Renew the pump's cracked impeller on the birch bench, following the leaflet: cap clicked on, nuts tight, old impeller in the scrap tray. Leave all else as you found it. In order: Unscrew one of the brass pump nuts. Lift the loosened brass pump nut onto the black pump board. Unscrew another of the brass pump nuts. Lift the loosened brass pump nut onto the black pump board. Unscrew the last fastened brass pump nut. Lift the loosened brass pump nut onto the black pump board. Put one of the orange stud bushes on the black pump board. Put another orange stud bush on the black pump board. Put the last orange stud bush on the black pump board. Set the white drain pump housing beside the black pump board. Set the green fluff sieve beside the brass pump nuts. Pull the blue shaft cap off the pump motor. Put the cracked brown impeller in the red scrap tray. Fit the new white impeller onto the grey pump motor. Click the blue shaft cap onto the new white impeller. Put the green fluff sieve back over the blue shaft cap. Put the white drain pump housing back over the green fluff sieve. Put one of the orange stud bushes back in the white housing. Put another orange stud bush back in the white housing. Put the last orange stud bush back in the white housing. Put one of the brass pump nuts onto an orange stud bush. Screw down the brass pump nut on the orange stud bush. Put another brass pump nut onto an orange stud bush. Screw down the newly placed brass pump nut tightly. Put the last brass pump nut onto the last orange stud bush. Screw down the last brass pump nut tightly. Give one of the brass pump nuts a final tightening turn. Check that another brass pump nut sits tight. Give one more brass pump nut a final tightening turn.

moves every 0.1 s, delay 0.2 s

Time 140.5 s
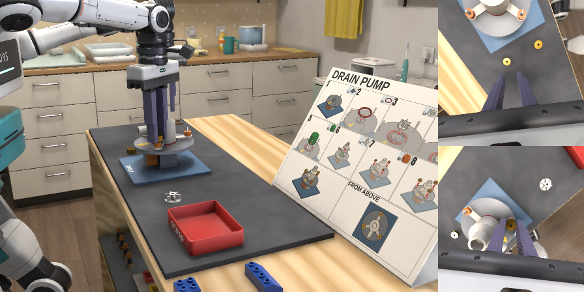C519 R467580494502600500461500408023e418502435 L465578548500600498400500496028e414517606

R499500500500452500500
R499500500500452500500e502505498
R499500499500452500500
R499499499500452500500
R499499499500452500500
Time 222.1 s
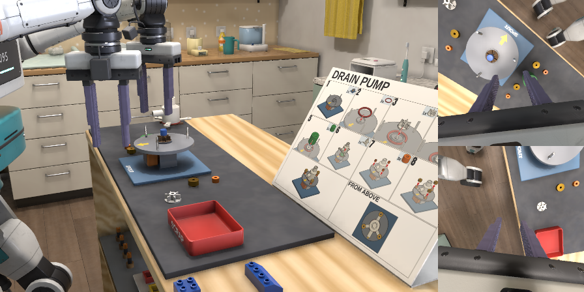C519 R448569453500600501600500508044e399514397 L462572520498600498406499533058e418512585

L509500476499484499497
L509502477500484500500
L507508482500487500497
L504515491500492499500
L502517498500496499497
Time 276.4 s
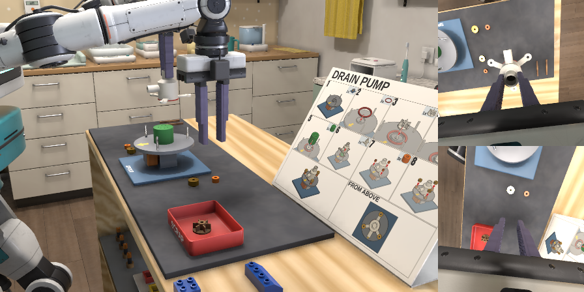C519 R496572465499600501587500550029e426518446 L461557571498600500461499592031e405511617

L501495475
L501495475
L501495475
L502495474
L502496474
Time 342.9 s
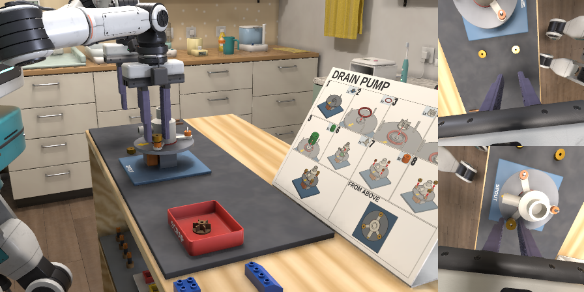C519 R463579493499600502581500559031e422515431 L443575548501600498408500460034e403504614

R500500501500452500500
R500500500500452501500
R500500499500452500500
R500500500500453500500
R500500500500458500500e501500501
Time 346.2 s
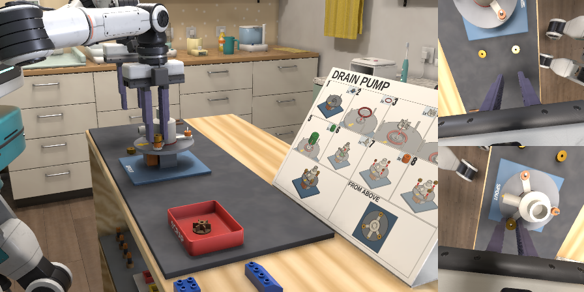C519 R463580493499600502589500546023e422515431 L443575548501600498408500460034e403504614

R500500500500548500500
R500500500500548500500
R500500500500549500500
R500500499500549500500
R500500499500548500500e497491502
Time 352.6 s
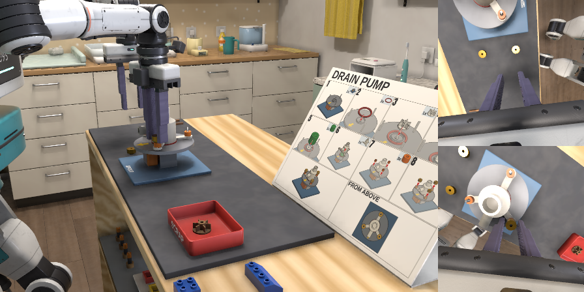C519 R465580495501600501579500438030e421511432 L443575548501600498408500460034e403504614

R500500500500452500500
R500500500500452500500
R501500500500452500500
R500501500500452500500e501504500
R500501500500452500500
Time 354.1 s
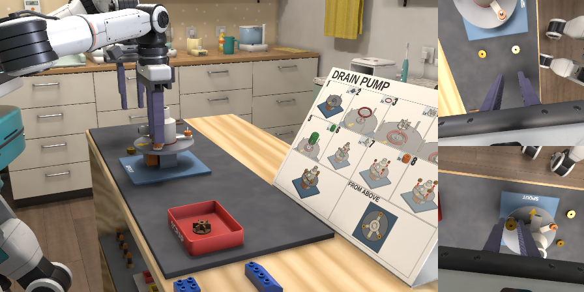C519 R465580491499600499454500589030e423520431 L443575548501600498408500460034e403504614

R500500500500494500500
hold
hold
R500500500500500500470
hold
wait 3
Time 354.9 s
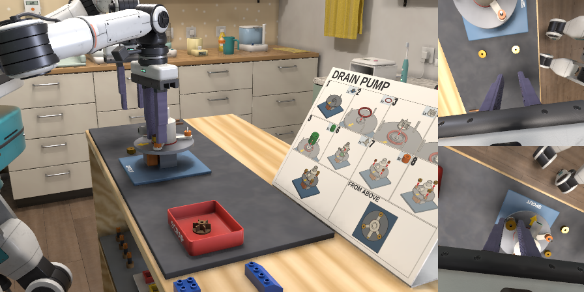C519 R465580491499600499435500576030e424520431 L443575548501600498408500460034e403504614

hold
R500500501500501500500
R500500500500504500500
R500500500500509500500
R500500500500518500500
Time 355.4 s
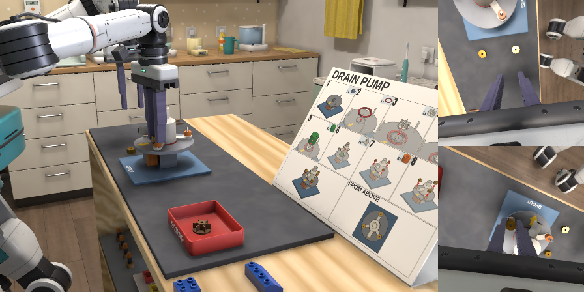C519 R465580491499600499436500577022e424520431 L443575548501600498408500460034e403504614

R500500500500527500500
R500500500500535500500
R501500500500542500500e498493501
R501500500500546500500
R501500500500548500500
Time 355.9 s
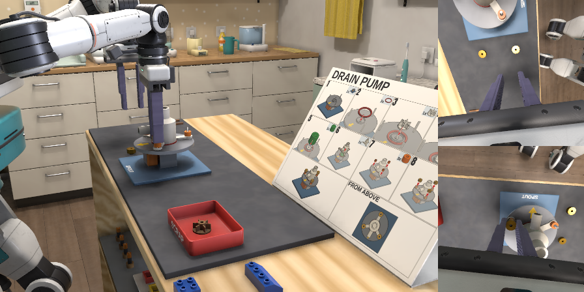C519 R464580491499600500472500596022e423520431 L443575548501600498408500460034e403504614

R501500500500548500500
R501500500500548500500
R500500500500548500500
R500500500500548500500e498492501
R500500499500549500500
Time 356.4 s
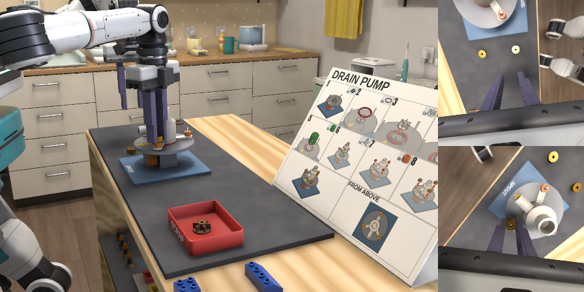C519 R463580493499600501559500581022e423517431 L443575548501600498408500460034e403504614

R501500499500549500500 L500500500
R500500499500548500500
R500500500500548500500
R500500500500548500500
R500500500500548500500e498491502
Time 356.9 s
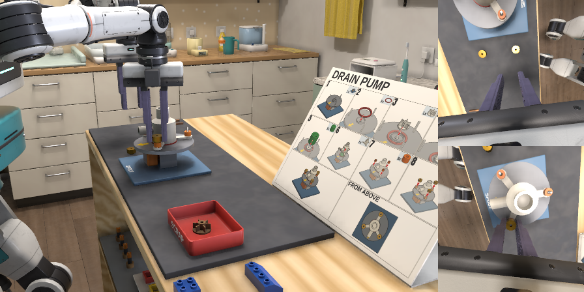C519 R464580494500600502600500501022e422514432 L443575548501600498408500460034e403504614

R500500500500548500500
R500500500500548500500
R500500500500548500500
R500500500500548500500
R500500500500548500500e496491503
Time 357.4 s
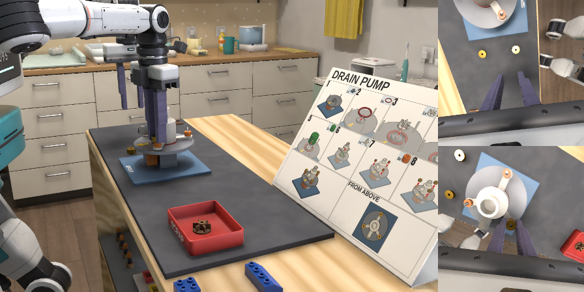C519 R465580495501600501561500421022e421510433 L443575548501600498408500460034e403504614

R499500500500548500500
R499500500500548500500
R499500500500548500500
R499500500500548500500
R499500500500548500500
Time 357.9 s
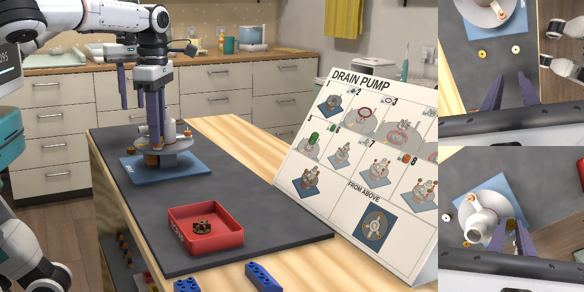C519 R467580494502600500473500404022e419506434 L443575548501600498408500460034e403504614

R499500500500548500500e496489504
R499500500500548500500
R499500500500547500500
R500500500500543500500
R500500500500526500500
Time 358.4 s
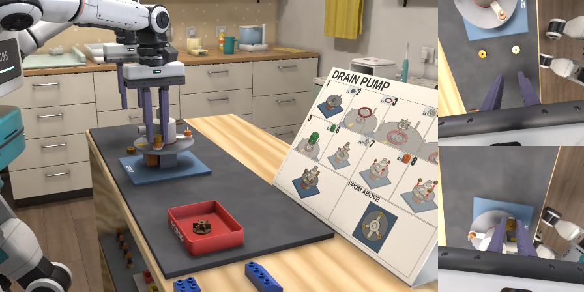C519 R467580493501600499407500464022e417501436 L444575548501600498408500460034e403504614

R500500500500509500500
hold
hold
R500500500500512500500
R500500500500523500500
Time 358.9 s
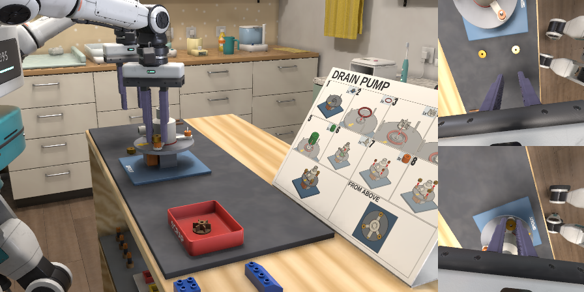C519 R467580492500600498400500505022e416499437 L443575548501600498408500460034e403504614

R500500500500520500500
R500500500500512500500
R500500500500506500500
hold
hold
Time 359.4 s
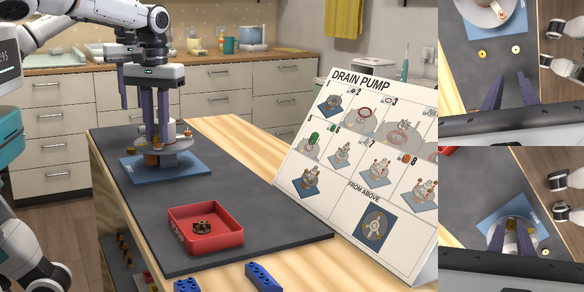C519 R466580492499600498405500532022e416497438 L443575548501600498408500460034e403504614

R500500500500500500514
R500500500500500500509
hold
hold
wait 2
R500500500500499500500
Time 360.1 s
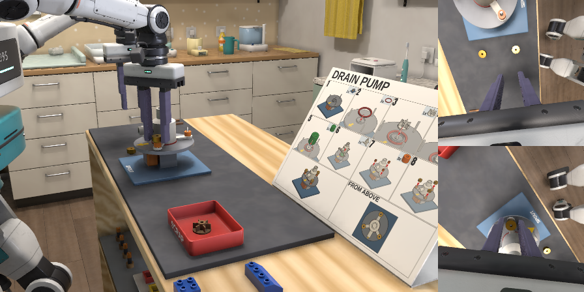C519 R466580492499600498406500534031e416497438 L443575548501600498408500460034e403504614

R500500500500496500500
R500500500500491500500
R500500500500482500500
R500500500500473500500
R500500500500464500500
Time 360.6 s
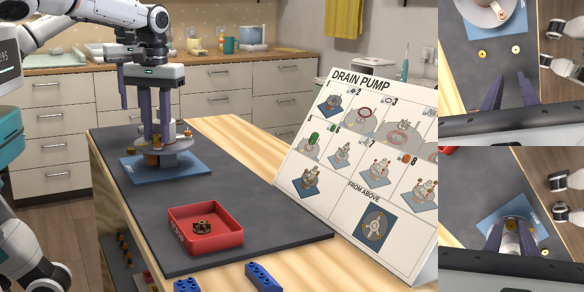C519 R466580492500600498404500527031e416498438 L443575548501600498408500460034e403504614

R500500500500457500500
R500500500500453500500e502506496
R500500500500452500500
R500500500500452500500
R500500499500451500500
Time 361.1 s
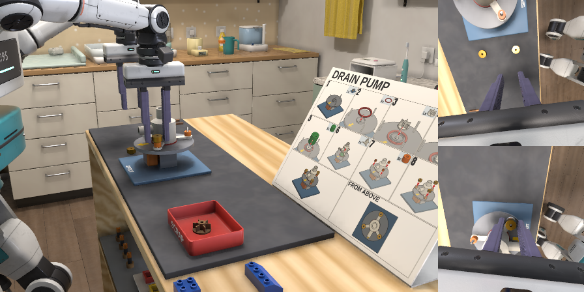C519 R467580493501600499410500457031e418501436 L443575548501600498408500460034e403504614

R500500500500451500500
R500500501500451500500
R500500501500451500500
R500500500500452500500
R500500500501452500500e501505497
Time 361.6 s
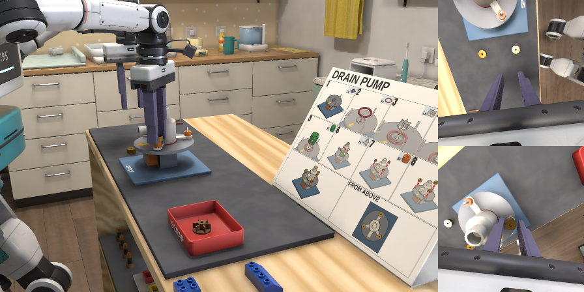C519 R466580494501600500482500402031e420507434 L443575548501600498408500460034e403504614

R500500499500451500500
R500500500500451500500
R500500500500451500500
R501500500500451500500
R500500500500451500500
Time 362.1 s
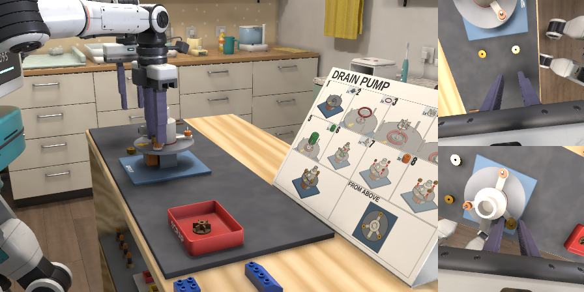C519 R465580495501600501569500427031e421510432 L443575548501600498408500460034e403504614

R500501500500452500500
R500501500500452500500e501504499
R500501500500451500500
R500499500500451500500
R500500500500452500500
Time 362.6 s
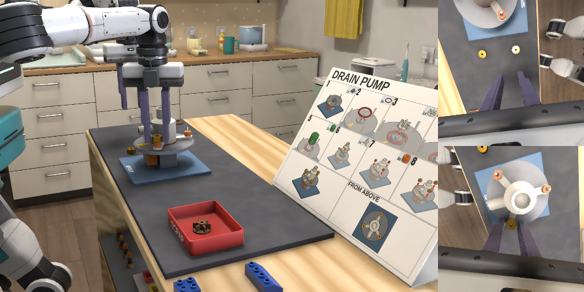C519 R464580494500600501599500513031e422514432 L443575548501600498408500460034e403504614

R500500500500455500500
R499500500500461500500
R500500500500469500500
R500501500499479500500e500499502
R500501500499487500500
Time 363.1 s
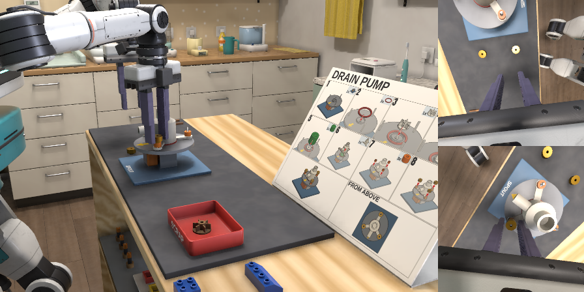C519 R463580492499600501554500584031e423518431 L443575548501600498408500460034e403504614

R500500500500494500500
hold
hold
R500500500500500500469
hold
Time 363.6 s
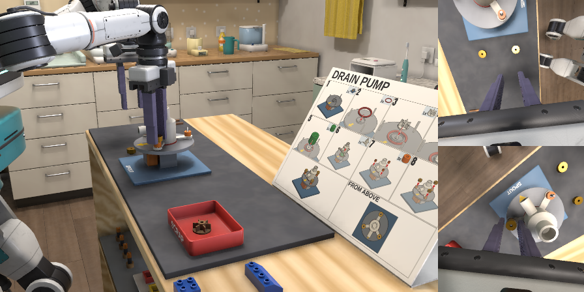C519 R464580492499600501534500594031e423518431 L443575548501600498408500460034e403504614

hold
hold
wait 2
R500500500500501500500
R500500500500504500500
R500500500500509500500
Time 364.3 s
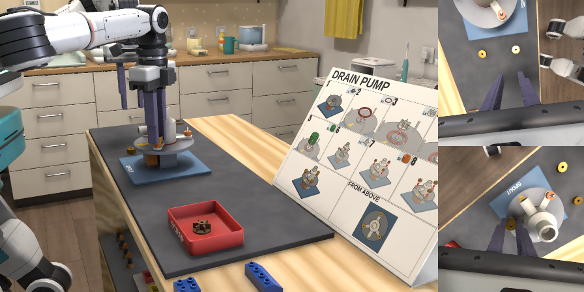C519 R464580492499600501534500594022e423518431 L443575548501600498408500460034e403504614

R500500500500518500500
R500499500500527500500
R500499500500535500500
R500499500500542500500
R500499500500546500500
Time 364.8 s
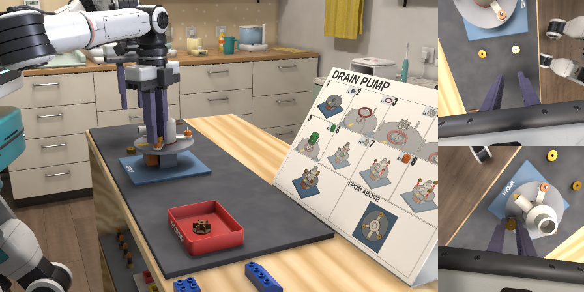C519 R463580493499600501558500582022e423517431 L443575548501600498408500460034e403504614

R499500500500547500500e498492501
R499500500500548500500
R499500500500548500500
R499500500500548500500
R499500500500548500500
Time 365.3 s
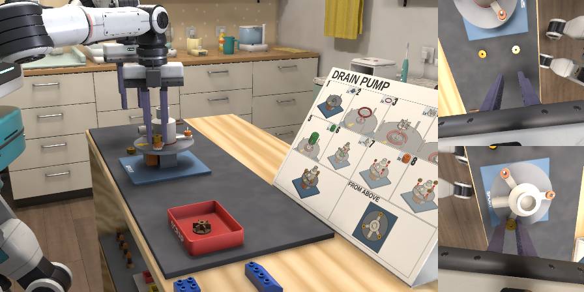C519 R464580494500600501600500508022e422514432 L444575548501600498408500460034e403504614

R499500500500548500500e497491501
R499500500500548500500
R499500500500547500500
R500500500500547500500
R500500500500547500500
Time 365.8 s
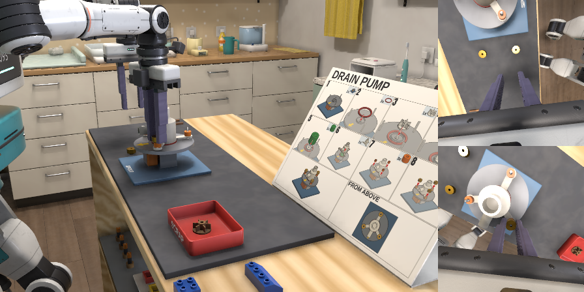C519 R465580495501600501566500425022e421510433 L443575548501600498408500460034e403504614

R500500500500545500500
R499500500500538500500e496491502
R499500500500530500500
R500500500500521500500
R500499500500513500500
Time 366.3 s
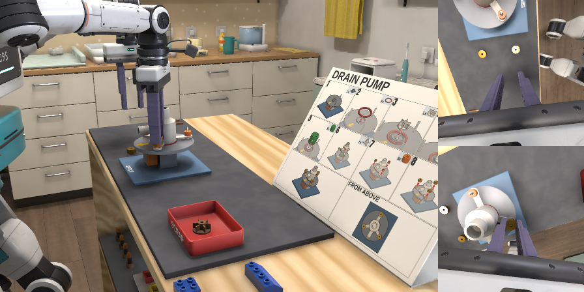C519 R466580494501600500488500401022e420507434 L443575548501600498408500460034e403504614

R500499500500506500500
hold
hold
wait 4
R500499500500505500500
R500499500500510500500
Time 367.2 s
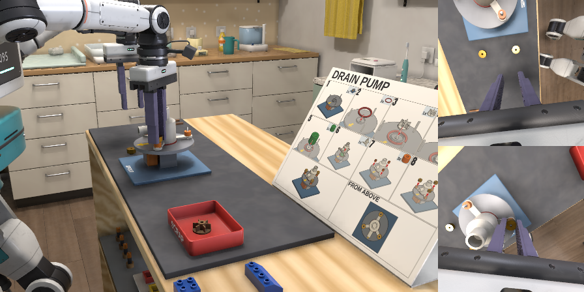C519 R467580494501600499466500406022e419506434 L443575548501600498408500460034e403504614

R500499500500515500500
R500499500500518500500
R500499500500517500500
R500499500500514500500
R500499500500508500500
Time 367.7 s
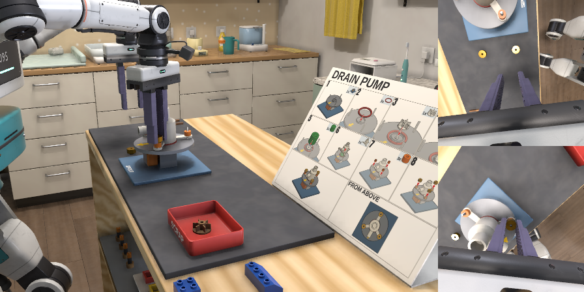C519 R467580494501600499447500415022e419505435 L443575548501600498408500460034e403504614

hold
hold
R500499500500505500500
R500499499500510500500
R500499499500515500500
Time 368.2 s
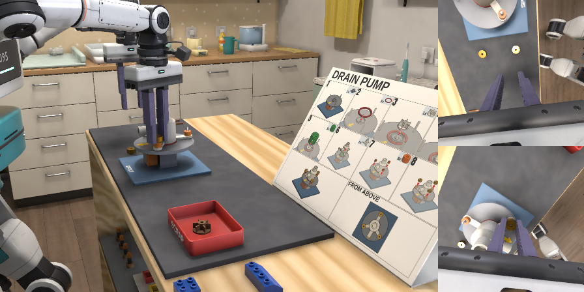C519 R467580494501600499436500423022e419504435 L443575548501600498408500460034e403504614

R500498499500518500500
R500499499500517500500
R500499500500514500500
R500499500500508500500
hold
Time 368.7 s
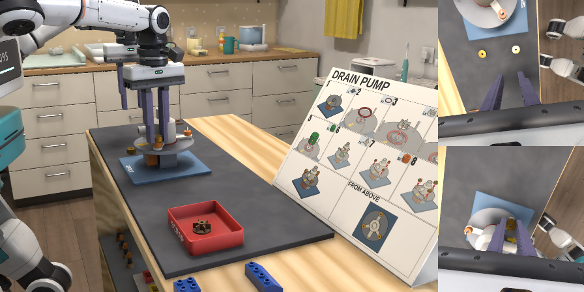C519 R467580493501600499418500443022e418503435 L443575548501600498408500460034e403504614

hold
R500499499500506500500
R500499500500512500500
R500499500500517500500
R500499500500521500500
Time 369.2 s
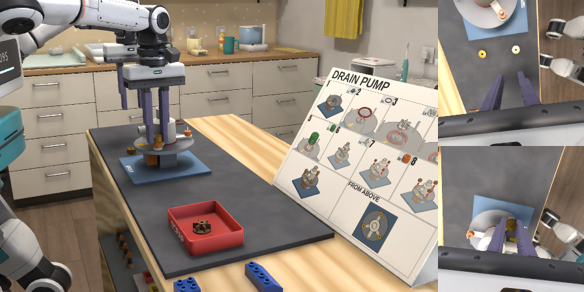C519 R467580493501600499412500453022e418502436 L443575548501600498408500460034e403504614

R500499500500520500500
R500499500500516500500
R500499500500509500500
hold
hold
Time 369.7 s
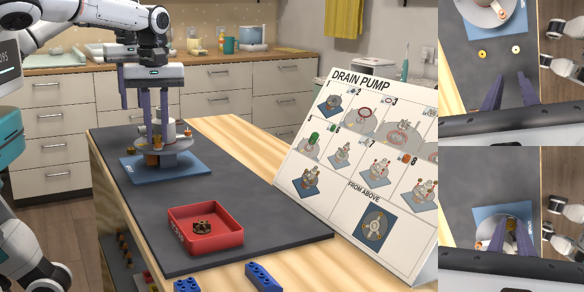C519 R467580492500600499401500485022e417501436 L443575548501600498408500460034e403504614

R500499500500505500500e498495502
R500499500500512500500
R500499500500517500500
R500498500500520500500
R500498500500519500500
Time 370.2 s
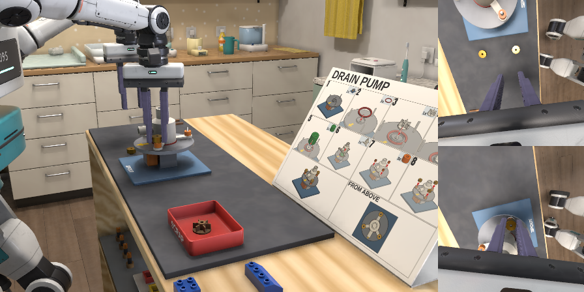C519 R467580492500600499400500497022e417499437 L443575548501600498408500460034e403504614

R500498500500516500500
R500498500500509500500
R500498500500503500500
hold
hold
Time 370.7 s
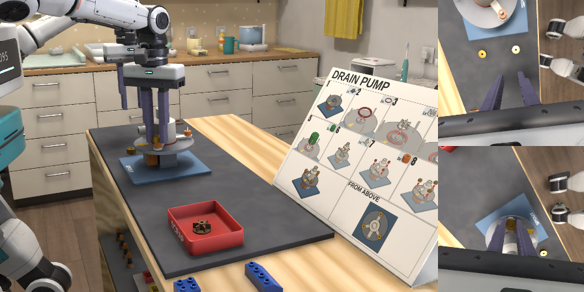C519 R466581492499600499404500527022e416498438 L443575548501600498408500460034e403504614

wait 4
R500497500500496500500
R500497500500490500500
R500497500500481500500
R500497500500473500500
R500497500500467500500
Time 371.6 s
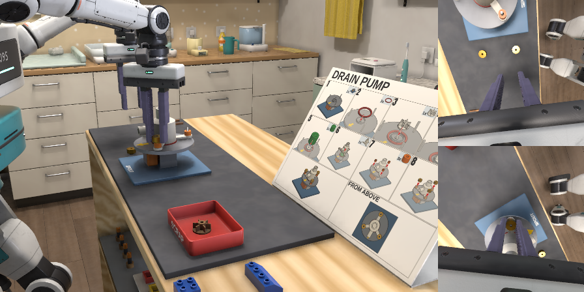C519 R466581492500600499402500520022e416498438 L444575548501600498408500460034e403504614

R500497500500463500500
R500497500500461500500
R500498500500461500500
R500497500500465500500
R500497500500470500500
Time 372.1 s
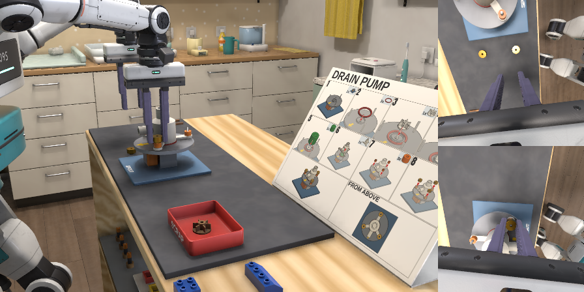C519 R467580493500600499410500457022e418502436 L444575548501600498408500460034e403504614

R499497500500479500500
R499497500500487500500
hold
hold
hold
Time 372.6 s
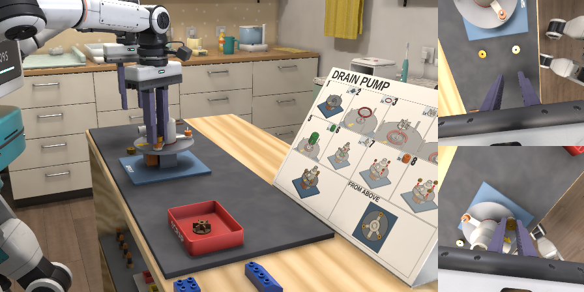C519 R467580494501600499440500420022e419505434 L444575548501600498408500460034e403504614

R499497500500500500514
R499497500500500500511
hold
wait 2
R500502500
hold
